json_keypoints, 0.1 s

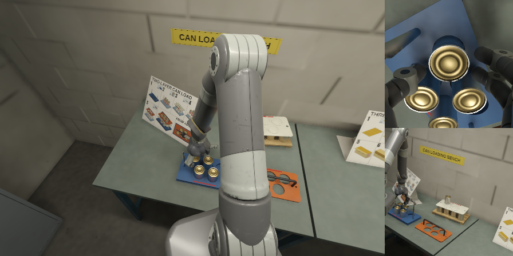R 489 -33 80, 2 0 -100, 53 -85 1, 63, tips 0 -44 175, 30 42 178, 0 42 178, -30 123 158. Base. Camera 15 135 927, 62 -18 -76, -28 -96 0
{"arm": {"points": [487.0, -32.9, 199.8, 467.0, 2.6, 79.5, 511.5, -67.7, 80.1], "thumb": [0.0, -44.2, 175.5], "index": [30.3, 42.2, 178.2], "middle": [0.0, 42.3, 177.8], "ring": [-30.3, 123.0, 158.2]}, "base": [0.0, 0.0, 0.000]}

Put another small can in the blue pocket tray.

{"arm": {"points": [487.8, -37.0, 229.4, 467.5, -1.0, 109.1, 512.6, -72.1, 109.7], "thumb": [0.0, -44.6, 175.5], "index": [30.3, 43.1, 178.2], "middle": [0.0, 42.7, 177.8], "ring": [-30.3, 124.2, 157.3]}}
